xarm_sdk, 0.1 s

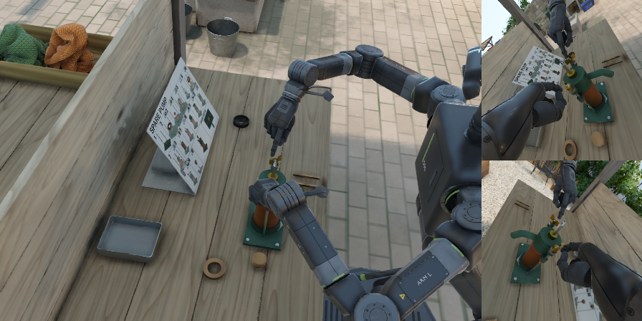R 489 -135 1010, 5 10 -99, 42 90 11, 0, tips 33 78 94, 29 110 122, 5 40 64, -10 38 58, -22 38 55. L 493 133 1012, 4 -9 -99, -42 90 -10, 0, tips 33 -78 94, 29 -110 122, 5 -40 64, -10 -38 59, -22 -37 54. Base. Camera 492 947 2000, 7 -70 -71, -99 -16 6
right.set_servo_cartesian([489.4, -135.2, 1009.9, 173.9, 0.1, 155.0])
right.set_gripper_position(0)
right.move_thumb(32.6, 78.1, 94.4)
right.move_index(29.2, 109.5, 121.5)
right.move_middle(5.2, 39.7, 64.4)
right.move_ring(-10.1, 37.9, 58.5)
right.move_little(-22.2, 37.7, 54.8)
left.set_servo_cartesian([492.8, 132.9, 1011.6, -174.1, -0.1, -154.9])
left.set_gripper_position(0)
left.move_thumb(32.7, -78.3, 94.4)
left.move_index(28.5, -109.9, 121.7)
left.move_middle(5.3, -40.3, 64.1)
left.move_ring(-9.9, -37.6, 58.7)
left.move_little(-22.0, -37.2, 54.5)
base.move(0.0, 0.0, 0.0)

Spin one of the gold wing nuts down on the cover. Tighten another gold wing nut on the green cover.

right.set_servo_cartesian([488.7, -136.6, 1004.7, 173.9, 0.1, 155.0])
right.move_thumb(33.0, 78.2, 95.2)
right.move_index(29.3, 109.4, 121.6)
right.move_middle(5.1, 39.9, 65.2)
right.move_ring(-10.1, 37.9, 58.2)
right.move_little(-22.5, 37.3, 55.2)
left.set_servo_cartesian([493.1, 131.8, 1006.5, -174.1, 0.0, -154.9])
left.move_thumb(32.6, -78.4, 94.5)
left.move_index(29.0, -110.6, 121.1)
left.move_middle(5.3, -40.3, 64.0)
left.move_ring(-9.9, -37.5, 59.3)
left.move_little(-21.8, -37.2, 54.4)
base.move(0.1, 0.0, 0.0)
